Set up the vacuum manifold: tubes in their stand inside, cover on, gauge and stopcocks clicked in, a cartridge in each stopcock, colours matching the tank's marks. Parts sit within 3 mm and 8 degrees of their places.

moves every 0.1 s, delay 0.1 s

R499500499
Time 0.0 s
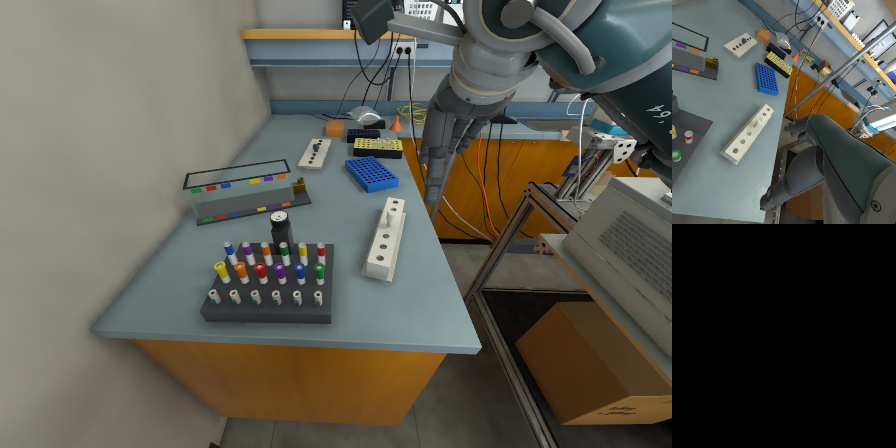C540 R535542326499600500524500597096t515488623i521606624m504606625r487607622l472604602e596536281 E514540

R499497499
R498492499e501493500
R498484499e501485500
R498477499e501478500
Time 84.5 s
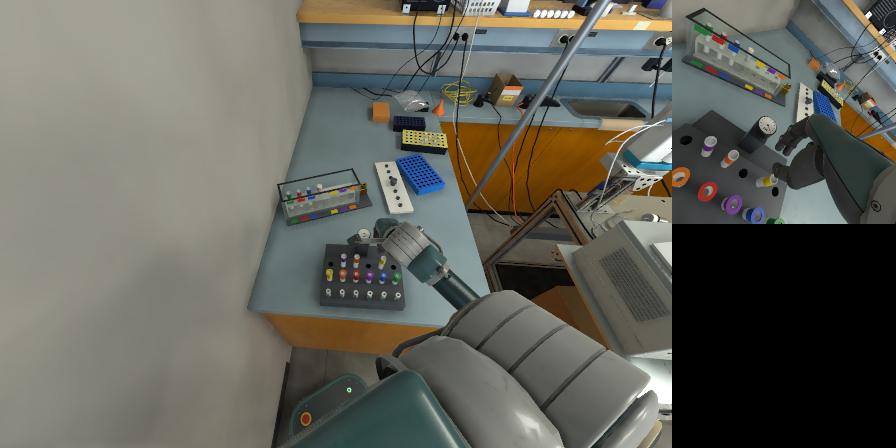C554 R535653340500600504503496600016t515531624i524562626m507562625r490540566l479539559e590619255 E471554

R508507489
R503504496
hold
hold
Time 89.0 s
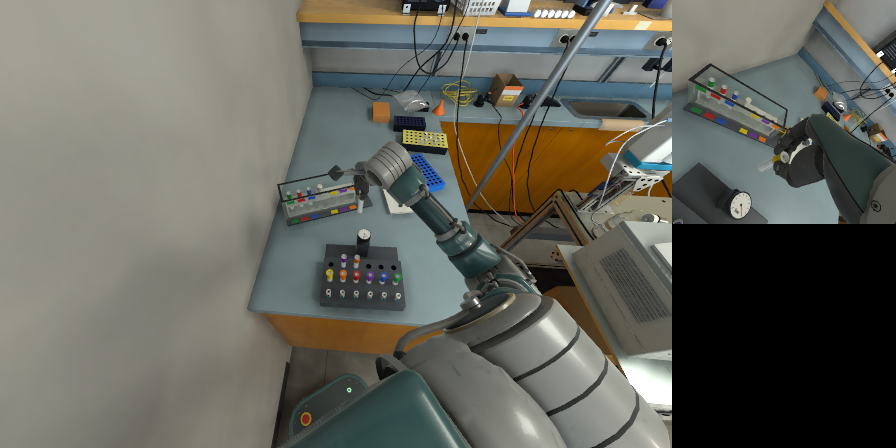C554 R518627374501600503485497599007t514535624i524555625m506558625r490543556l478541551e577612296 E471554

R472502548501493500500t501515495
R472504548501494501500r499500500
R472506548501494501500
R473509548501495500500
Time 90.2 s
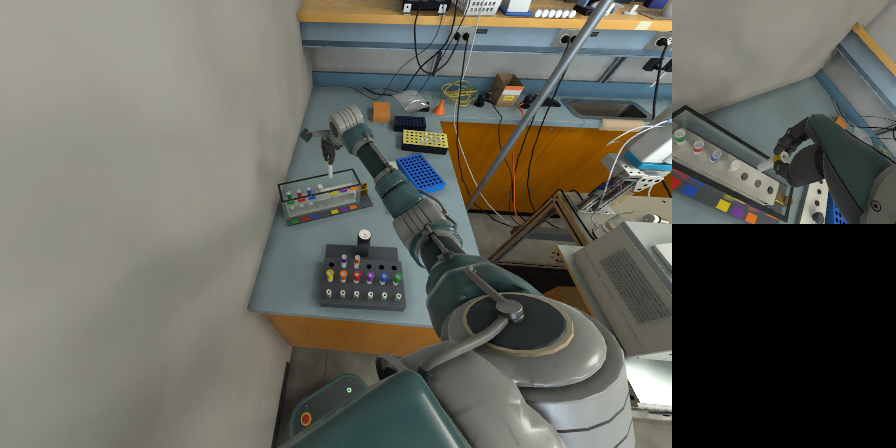C554 R497634414500600503471497596006t514535624i524555625m506558625r490543556l478541551e546603319 E471554

hold
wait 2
R500499498
hold
hold
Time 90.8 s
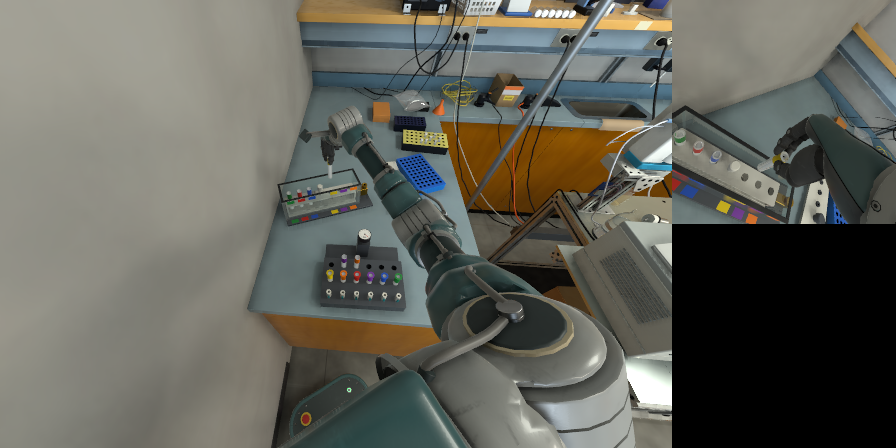C554 R497634415500600503471497596006t514535624i524555625m506558625r490543556l478541551e546603319 E471554

R500498497
hold
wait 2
R500506493501500500500
R500513488
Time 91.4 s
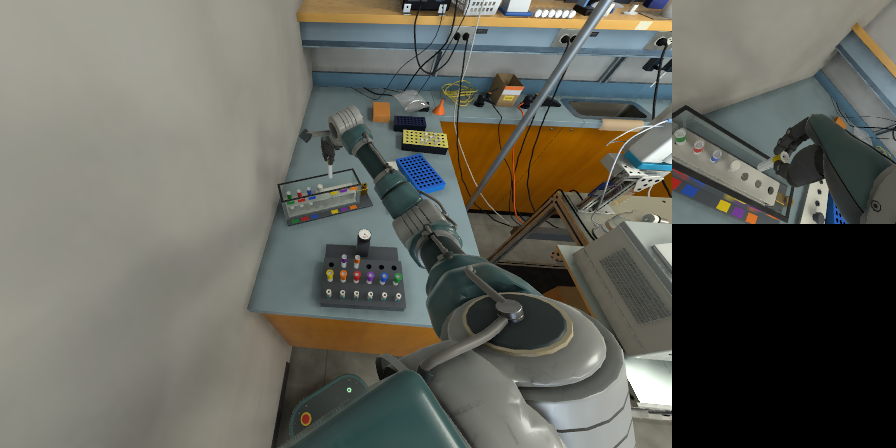C554 R497634414500600503471497596006t514535624i524555625m506558625r490543556l478541551e546603319 E471554

R500519487502499500500
R500520492
R500522496
R499521498
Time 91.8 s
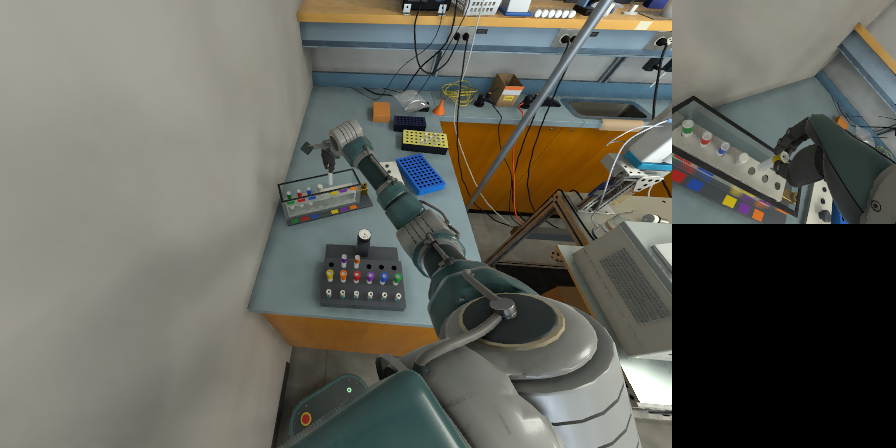C554 R497641411500600505470495595006t514535624i524555625m506558625r490543556l478541551e548607316 E471554

R499518498m500490495
R499514498
R500510498
R500508498
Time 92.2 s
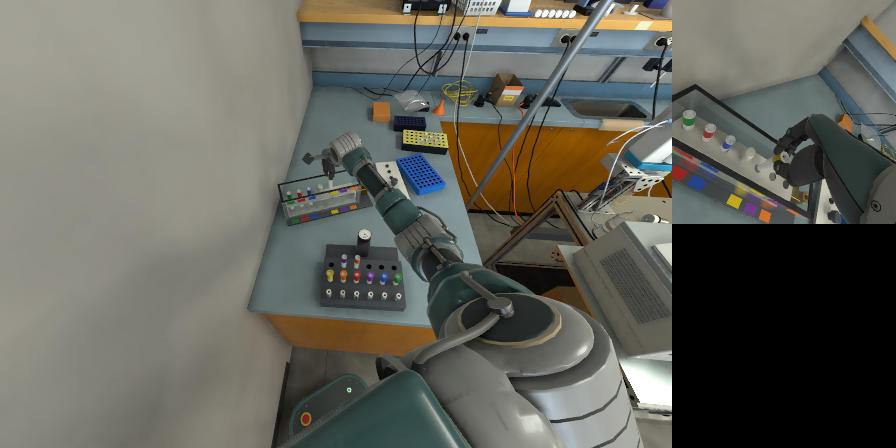C554 R497649411500600505470495595006t514535624i524555625m506558625r490543556l478541551e547609314 E471554

hold
R499501498
hold
hold
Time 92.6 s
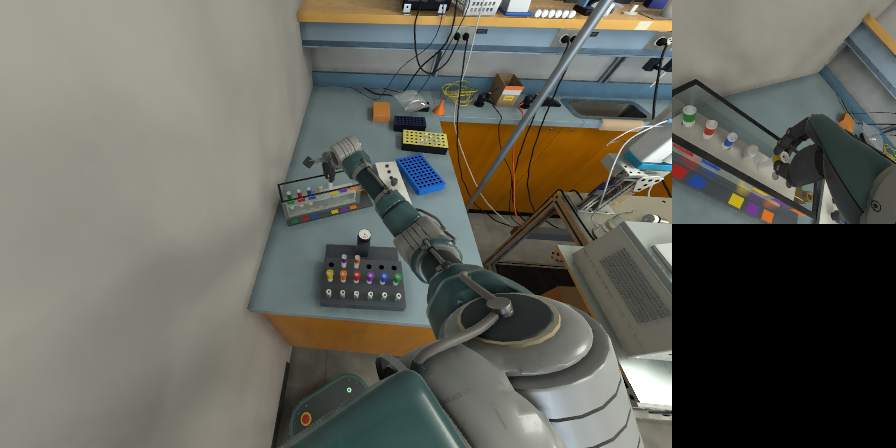C554 R497651411500600505470495595006t514535624i524555625m506558625r490543556l478541551e547610314 E471554

R500507498
R500515498
R499521498
R499519499
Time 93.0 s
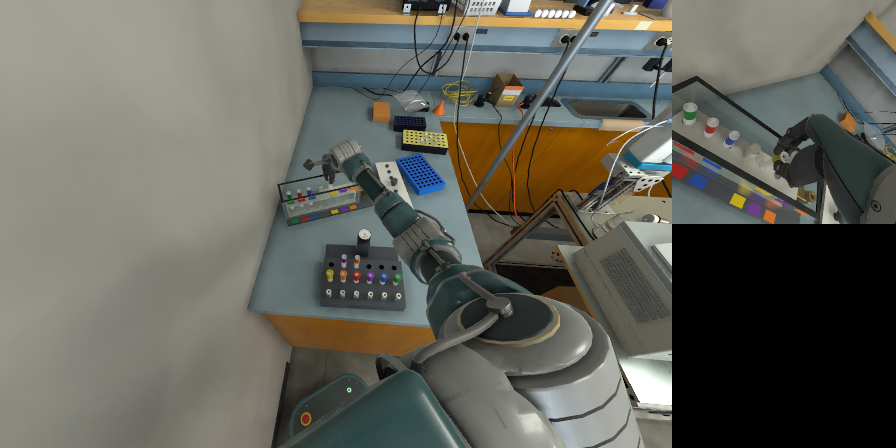C554 R497654411500600505470495595006t514535624i524555625m506558625r490543556l478541551e547610313 E471554

R500515499
R500509498
R500504498
hold
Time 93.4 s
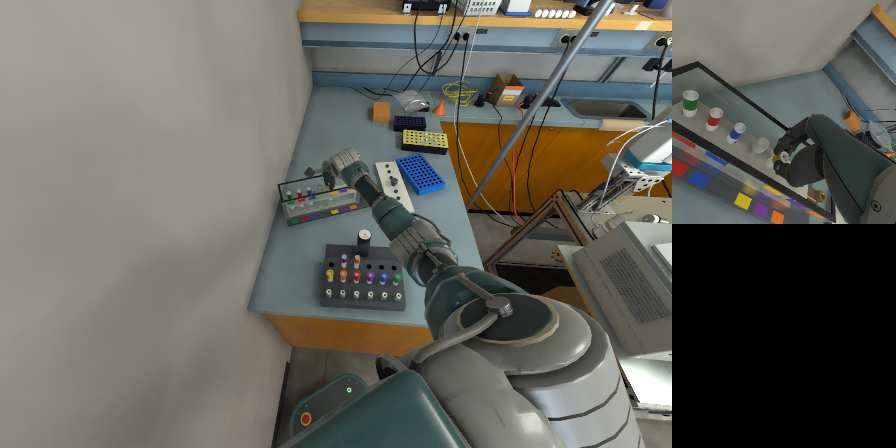C554 R497661411500600505470495595006t514535624i524555625m506558625r490543556l478541551e545611312 E471554

hold
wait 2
Rt500511496i499495498m500493496
Rt500504499i500498500m500497499
Rt500499500i500501500m500501500
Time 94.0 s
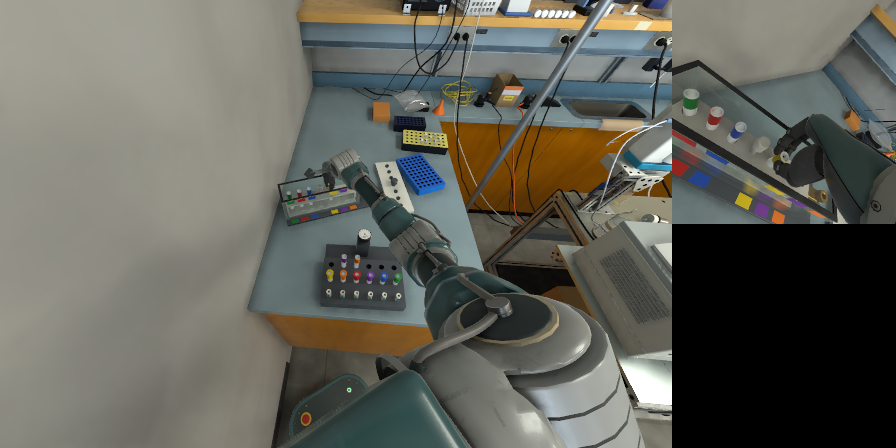C554 R497661411500600505470495595006t514534624i524554625m506558625r490543556l478541551e545611312 E471554

Ri500502500m500502500
Rt500499500i500502500m500502500
Rt500499500i500503500m500503500
Rt500498500i500503500m500505501
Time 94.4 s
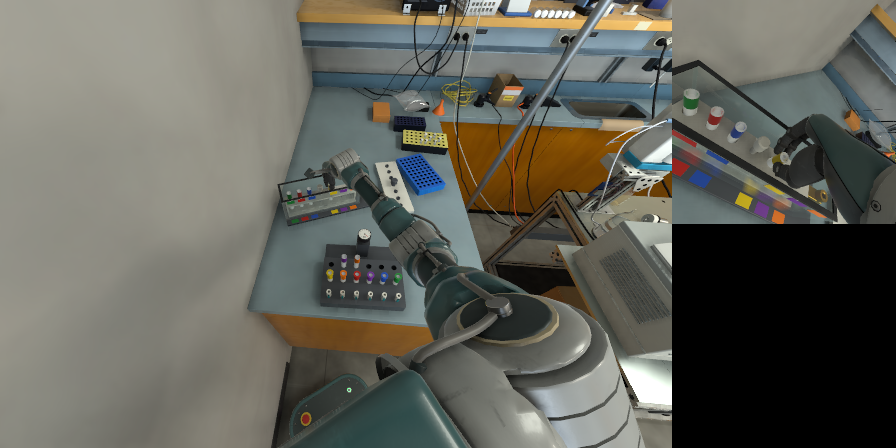C554 R497661411500600505470495595010t514532624i524556625m506558625r490543556l478541551e545611313 E471554

Rt500498500
Rm500506501
Rt500500499m500506501
R499497499t500501500m500507501
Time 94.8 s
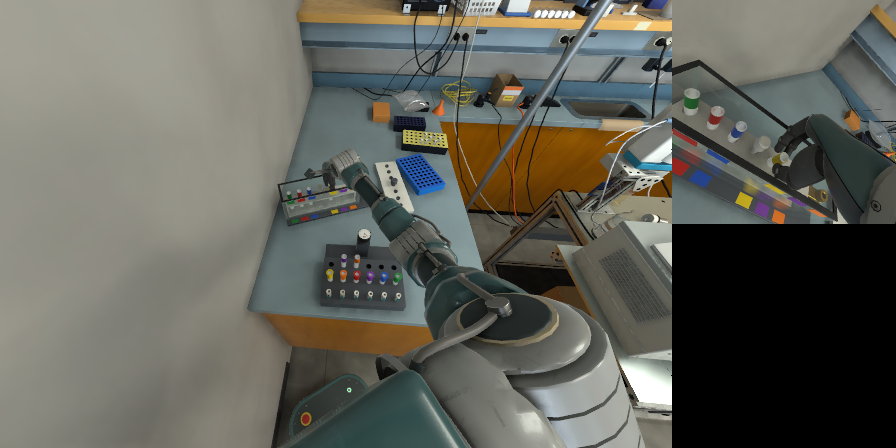C554 R497661411500600506470495595014t514530624i524559625m506559625r490543556l478541551e545612313 E471554

R499487499t500501500m500508502
R500476497500501500500
R502469483500503500500m500505501
R506470465500504500500i500503500m500499500r500499502l500499501
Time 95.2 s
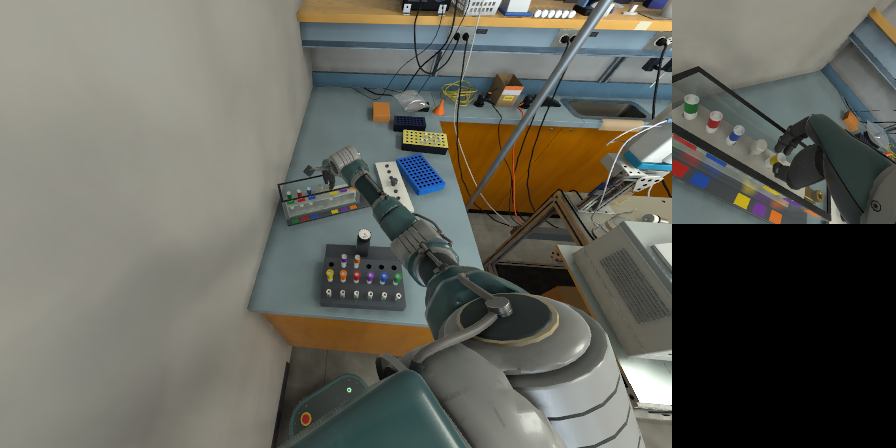C554 R497657411500600506470495595016t514531624i524559625m506566626r490543556l478541551e546611312 E471554

R508479450499506500500m500497499r500499504l500499503
R509489444499507500500t501499500m500496499r501497505l501498506
R508499442499508500500r500499506l500500504e527516470
R508503442499508500500l500500502
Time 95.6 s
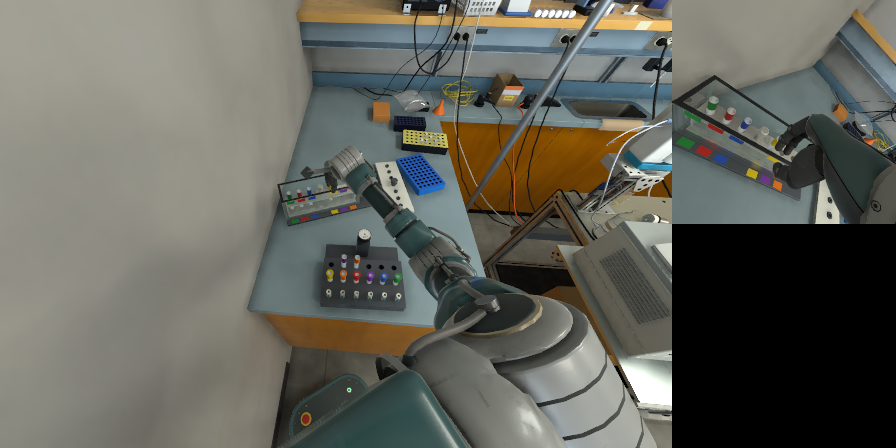C554 R500648394500600506478494597017t515531624i524562625m506564625r490541560l478540554e557617303 E471554

R508505442499509501500r500501503l500500502
R509507442498509501500r500500502
R509509442498509500500r500500502
R508509442499509500500l501500502
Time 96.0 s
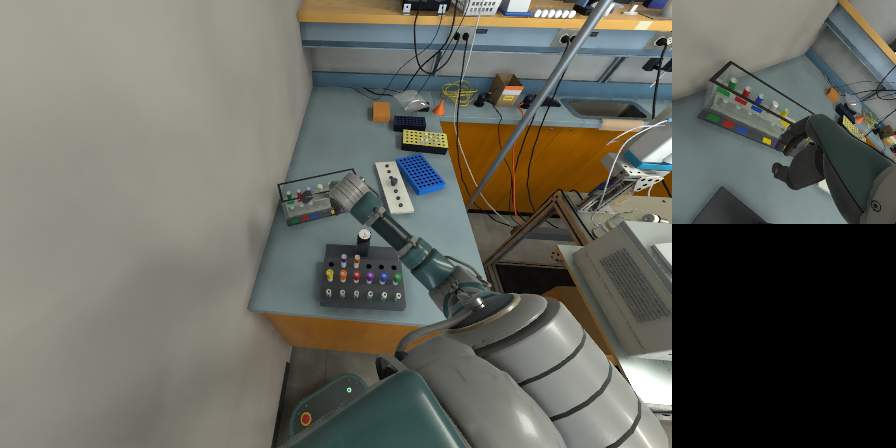C554 R504650368499600505491495600017t515531624i524562625m506563625r490541565l478540558e568624286 E471554

R507510442499508500500
R507510444499507500500e516505462
R507509451499505500500
R506507462499503500500
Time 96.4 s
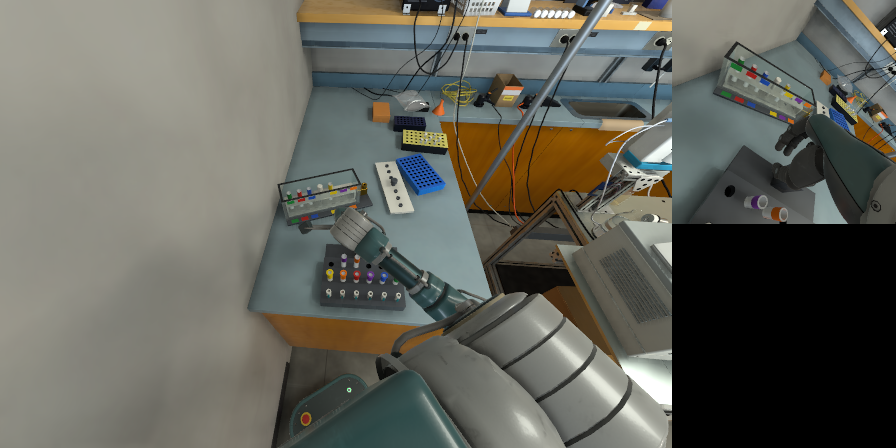C554 R507653349500600505501495600017t515531624i524562625m506563625r490541566l479540559e572627274 E471554

R503505475
R501503486
R500501493
hold
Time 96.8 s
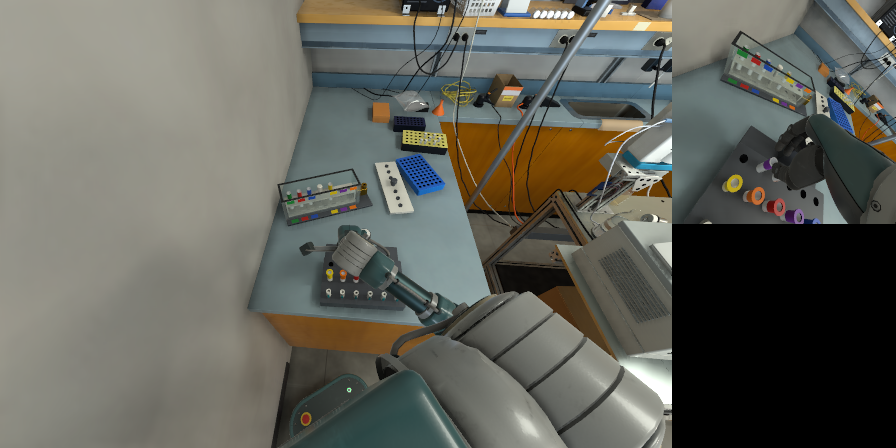C554 R508656337499600504504496600017t515531624i524562625m506563625r490541566l479540559e576628265 E471554

R499500498
hold
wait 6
R500510499500501499500t500496500i500505500m500504500
R500519499
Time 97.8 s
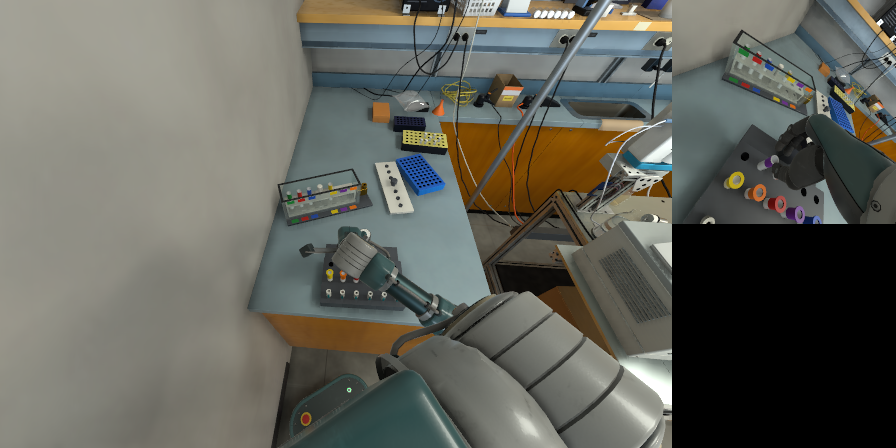C554 R508656337500600504504496600017t515530624i524562625m506563625r490541566l479540559e575628265 E471554

R500520499
R500512499500501500500
R500506499
hold
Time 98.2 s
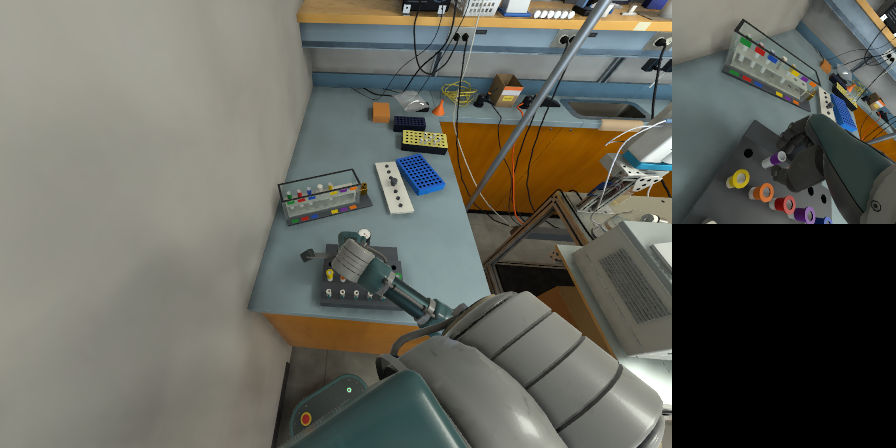C554 R509663337501600503505496600025t515527624i524567625m506567625r490541566l479540559e575628263 E471554

hold
hold
Rt500504500i500495500m500495500
hold
Rt500504500i499495500m500495500
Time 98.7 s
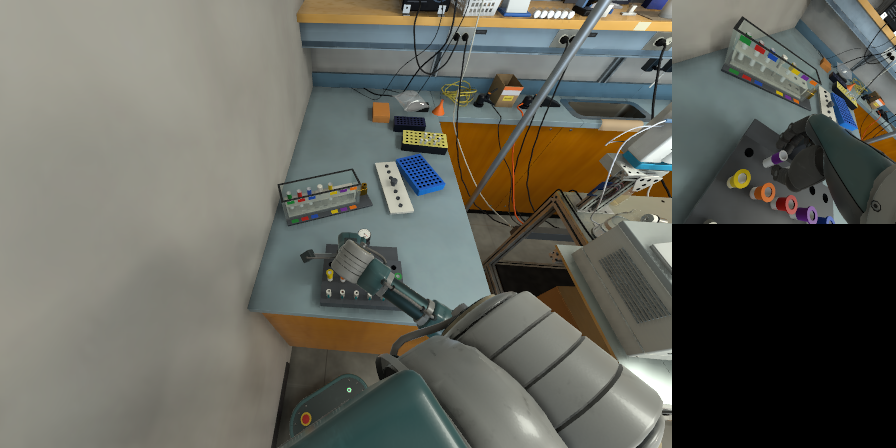C554 R509664337501600503505497600021t515528624i524565625m506564625r490541566l479540559e575628263 E471554

Rt500503500i499495500m500495500
Rt500503500i500495500m500495500
Rt500503500i500495500m500495500
Rt500504500i500495500m500495500
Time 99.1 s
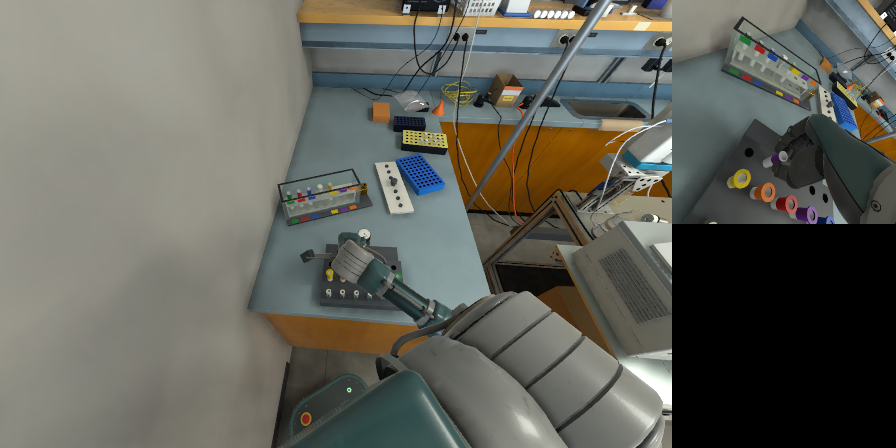C554 R509664337501600503505497600011t515532624i524559625m506558625r490541566l479540559e575628263 E471554

Rt499500500i500499500m501500500
Rt500507498i499497499m500498498
Rt501513496i499495498m500495497r500500497l500500498
Rt502518494i498492497m499492496
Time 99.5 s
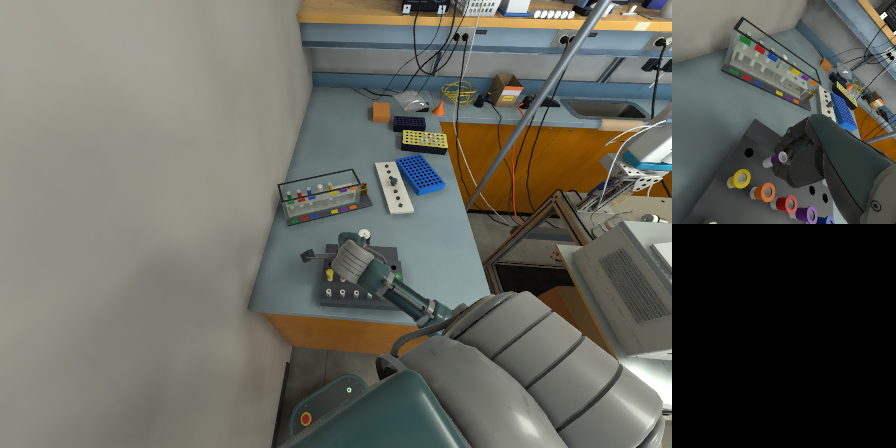C554 R509663337501600503505496600009t515533624i524557626m506557625r490541566l479540559e575628263 E471554

Rt502516495r500500497l501500497
R499494499t502515495i498491497m500491497r500500497
R499484499l501501498
R499474500t503515495r500500497l500500498
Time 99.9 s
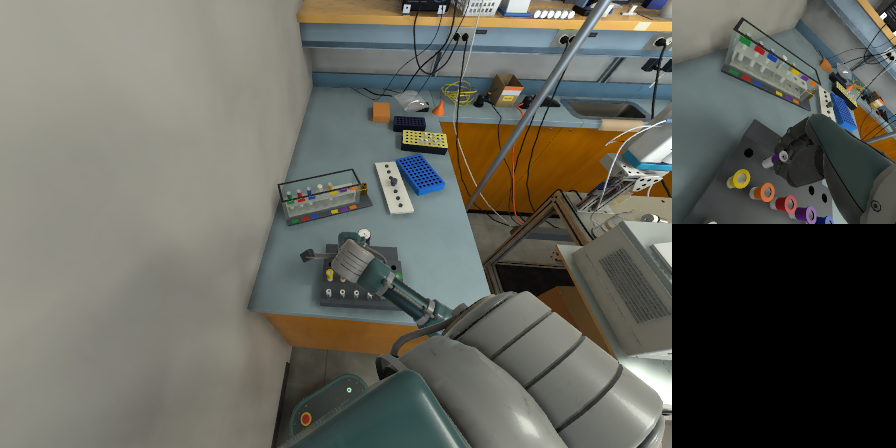C554 R509662337500600503505496600006t515535624i524556626m506556625r490541562l479540556e575628263 E471554

R500469503500499500500m499492496l500500498e501497516
R499467514500498500500r500501497l500500498e500495525
R498467531500496500500
R498470546500494500500r500501498l500501498
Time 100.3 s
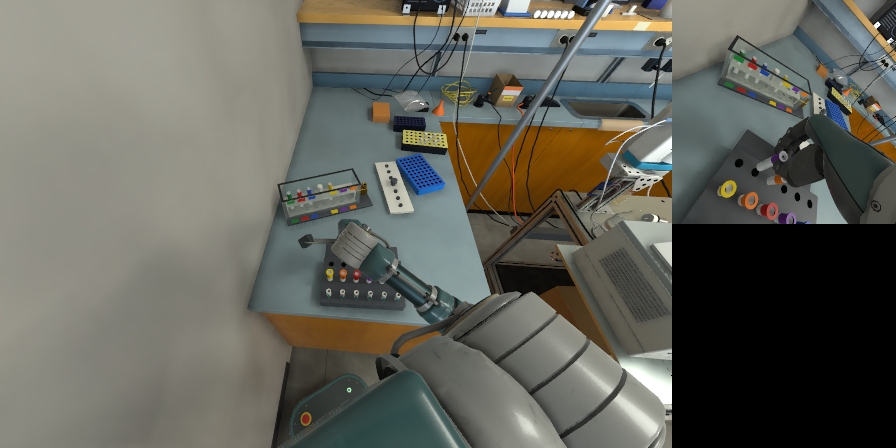C554 R508649341500600504504496600006t515535624i524556626m506556625r490541559l479540553e574627269 E471554

R497474553500493500500
R497477555500492500500r500501498
R497480555500491500500
R498483556501491500500
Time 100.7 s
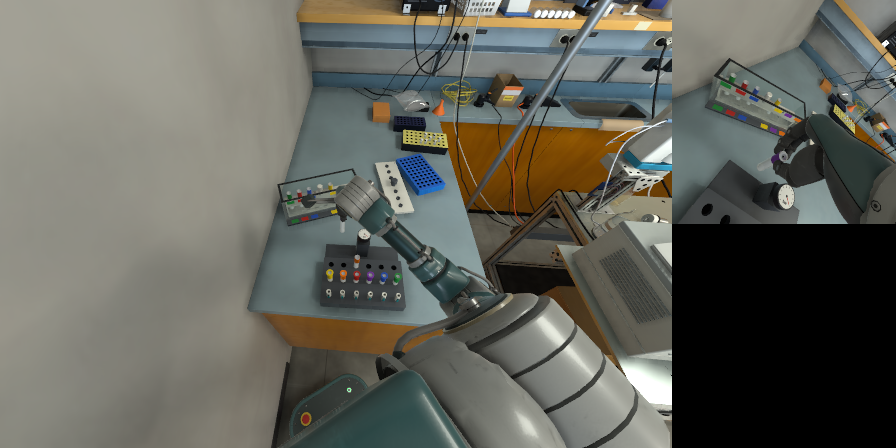C554 R507638366500600503492497600006t515535624i524556626m506556625r490542556l478541552e569622290 E471554

R498486556501492500500
R497488557501492500500
R497490558501491500500
R497493558501492500500
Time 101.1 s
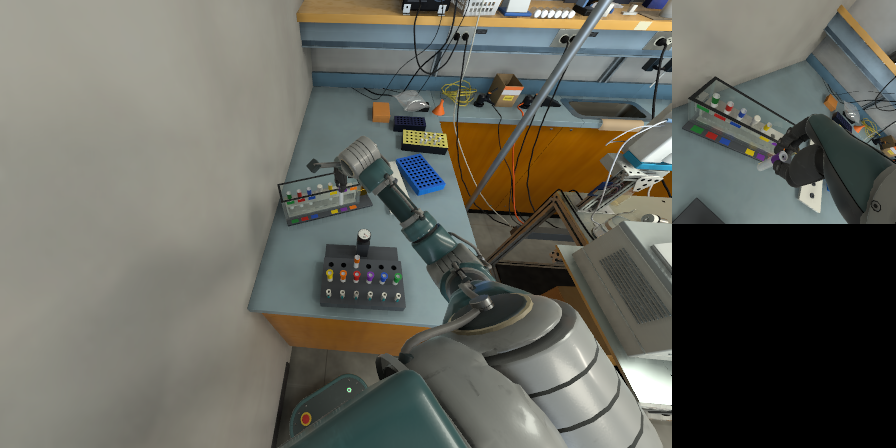C554 R507633390500600502480498598006t515535624i524556626m506556625r490542556l478541552e562614305 E471554

R497496558501493500500
R497499553501494500500
R497502545501495500500
R497505531
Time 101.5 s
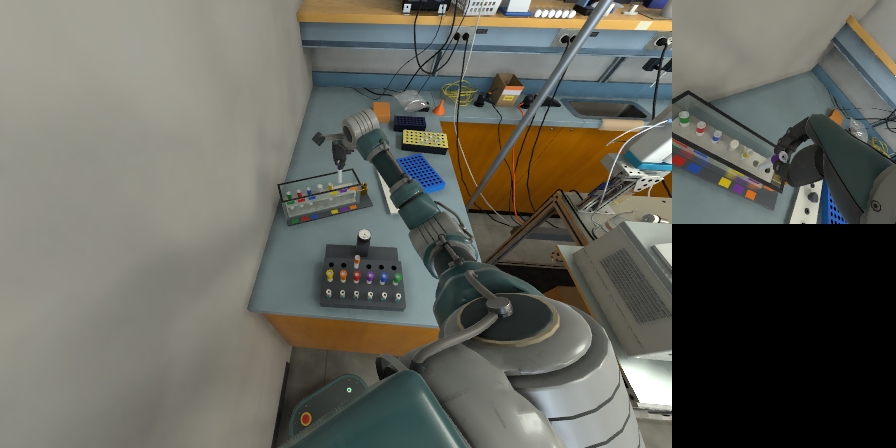C554 R506632410499600502472498596006t515535624i524556626m506556625r490542556l478541551e555607314 E471554

R499504517
R499503507
hold
R499501499
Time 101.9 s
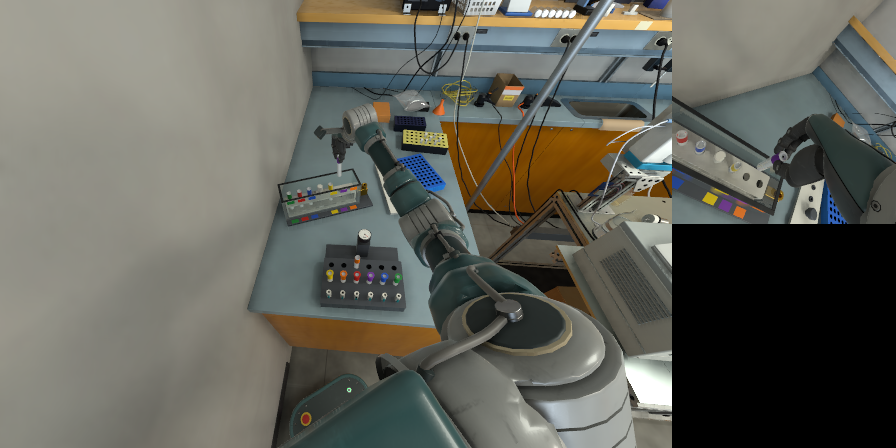C554 R506634417499600502470497595006t515535624i524556626m506556625r490542556l478541551e549602319 E471554

R500500499501500500500
R500500499
hold
hold
R501506492
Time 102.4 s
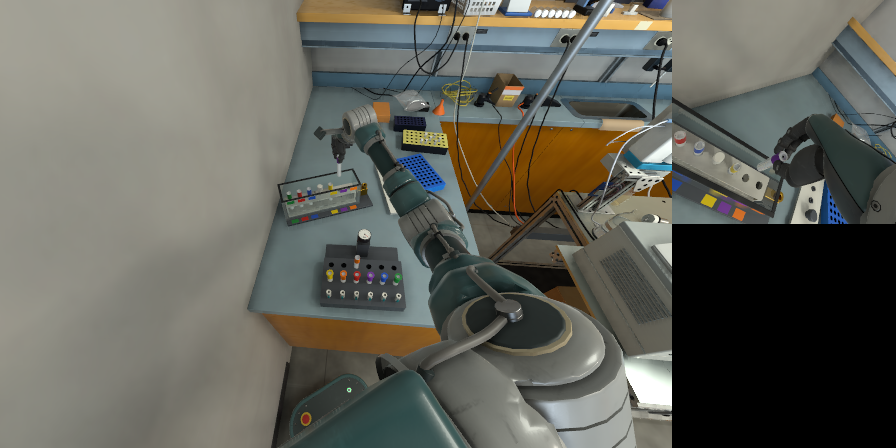C554 R506634417499600503470497595006t515535624i524556626m506556625r490542556l478541551e549602319 E471554

R503513487501500500500
R503520488501499500500
R502521493
R500521496
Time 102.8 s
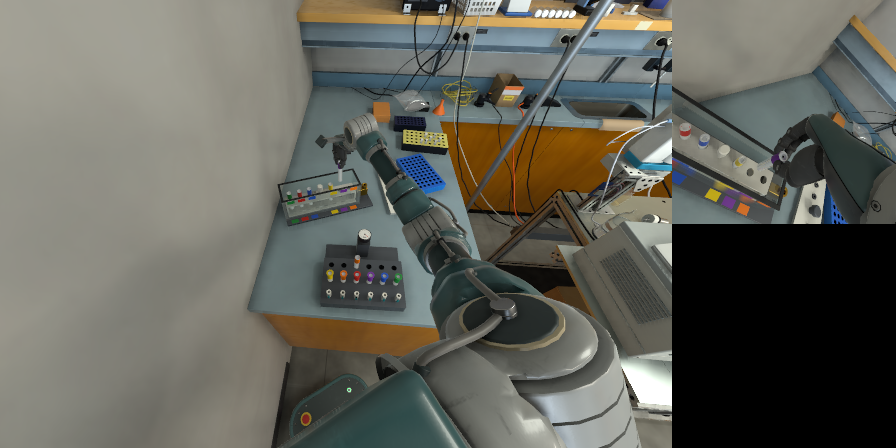C554 R507640414499600504470496595006t515535624i524556626m506556625r490542556l478541551e551606316 E471554

R499520498
R499517498
R500515498
R500511498501500500500
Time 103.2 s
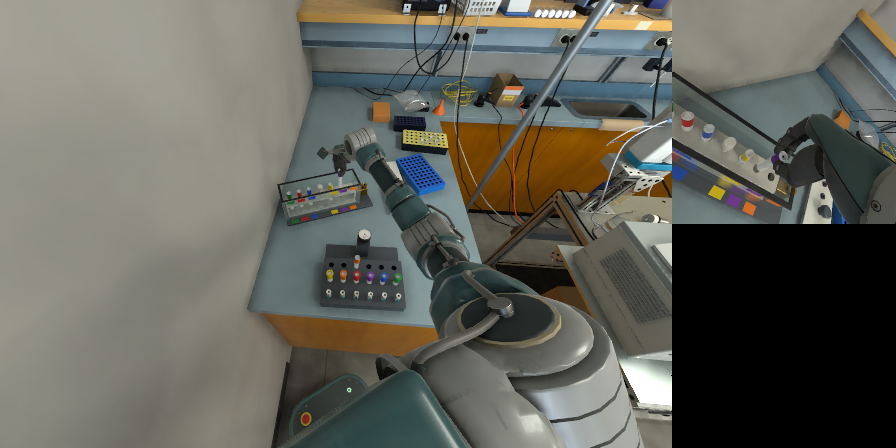C554 R507648414499600504469496595006t515535624i524556626m506556625r490542556l478541552e551608314 E471554

R500508498
hold
hold
hold
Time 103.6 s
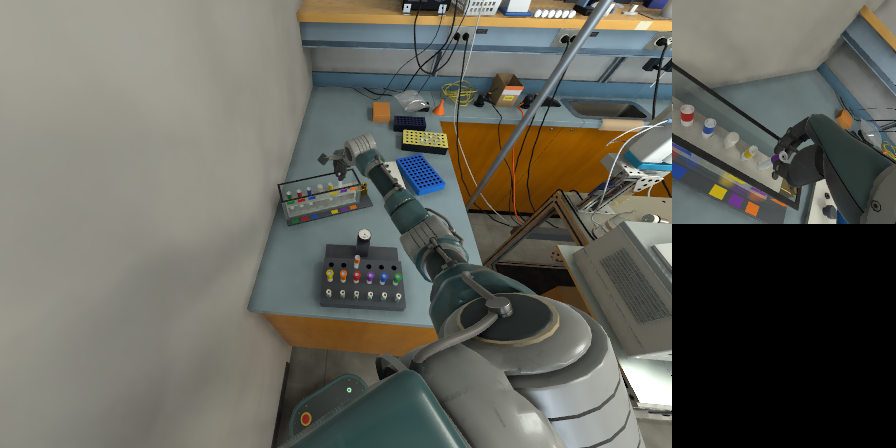C554 R507651414499600504469495595006t515535624i524556626m506556625r490542556l478541552e550609314 E471554

hold
hold
hold
R499498498
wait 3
R500507498
R500515498
